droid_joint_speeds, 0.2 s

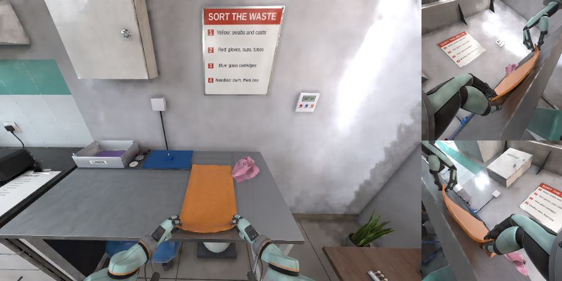R joints 5 33 -38 116 -6 -26 47, 426 -80 31, 56 35 -75, 64 40 66, 2, tips 12 32 105, 18 46 107, 3 46 106. L joints 5 47 -40 118 -24 -22 73, 419 140 26, 56 -34 -75, -65 39 -66, 3, tips 12 -31 105, 18 -47 106, 3 -47 105. Torso joints 330. Base. Head 1 27. Camera 108 3 596, 87 2 -50, 2 -100 0

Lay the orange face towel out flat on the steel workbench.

[-0.14, 0.07, 0.03, 0.14, -0.03, 0.02, -0.01, 0.86, 0.004, -0.023, -0.002, 0.001, 0.023, -0.005, 0.000, 0.023, -0.002, -0.19, 0.07, 0.09, 0.14, -0.07, 0.05, -0.01, 0.83, 0.001, 0.021, -0.003, -0.003, -0.024, -0.009, 0.002, -0.020, -0.001, 0.000, 0.000, 0.000, 0.00, 0.00, 0.00]
